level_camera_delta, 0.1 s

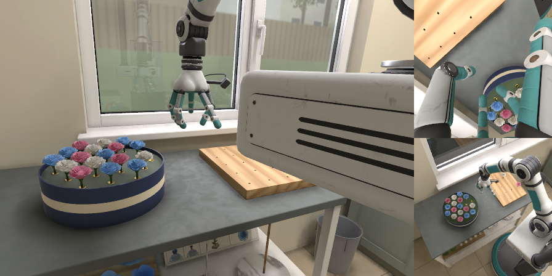R -43 153 703, 0 100 1, -93 0 -37, 56, tips 0 -36 146, 113 -37 129, 21 29 146, -21 29 147, -111 -36 131. Base. Camera 347, 1 28 96, 100 -3 0

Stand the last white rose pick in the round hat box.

R533503530500500499500t500500500i500500500m500500500r500500499l498499498 B500500500
